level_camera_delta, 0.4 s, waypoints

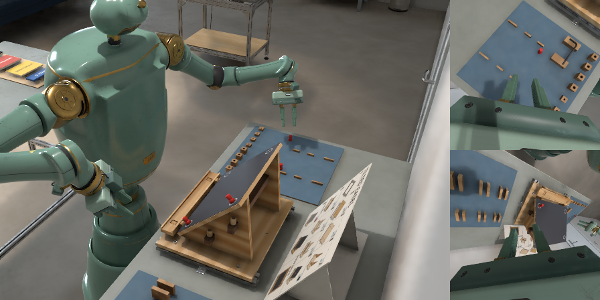R -210 723 818, 44 83 34, -22 -27 94, 32. L 263 914 1522, 8 86 -51, -100 9 -2, 29. Base. Camera 1037, 1 56 83, 100 -2 0

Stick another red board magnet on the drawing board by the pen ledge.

R500500500 L528572570501492509500 B500500500
